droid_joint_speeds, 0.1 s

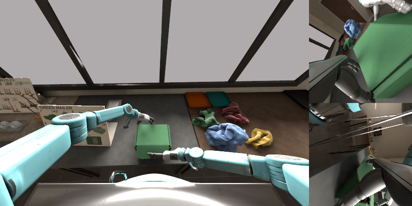R joints 29 40 -91 93 -34 -4 21, 300 -63 905, 58 24 -78, -25 96 11, 96, tips 40 -31 113, 22 137 104, 4 153 102. L joints 55 15 -94 46 114 -32 -83, 491 71 918, 17 1 -98, -8 100 0, 83, tips 15 3 125, 21 -96 126, 4 -96 125. Torso joints 545. Base. Head 0 49. Camera 94 -1 1600, 66 0 -75, 0 -100 0

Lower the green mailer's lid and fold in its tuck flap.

[-0.57, -0.02, 0.65, -0.03, -0.57, 0.09, -0.30, 0.00, 0.000, 0.000, 0.000, 0.000, 0.000, 0.000, 0.000, 0.000, 0.000, 0.01, 0.01, -0.01, 0.03, -0.01, 0.02, 0.03, 0.13, 0.000, 0.000, 0.000, 0.000, 0.000, 0.000, 0.000, 0.000, 0.000, 0.000, 0.000, 0.000, 0.00, 0.00, 0.00]
